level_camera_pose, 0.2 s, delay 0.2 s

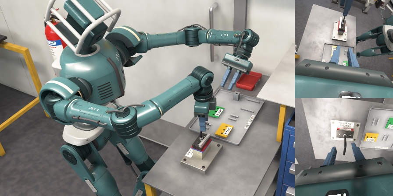R 97 925 1035, 0 100 0, 27 0 96, 48. L 212 895 1215, -51 70 -50, -76 -10 64, 24. Base. Camera 1117, -7 60 80, 99 12 0
R524731509500600500527500596048 L553724554449570450424490564024 B500500500

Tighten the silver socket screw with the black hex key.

R525731509500600500438500579054
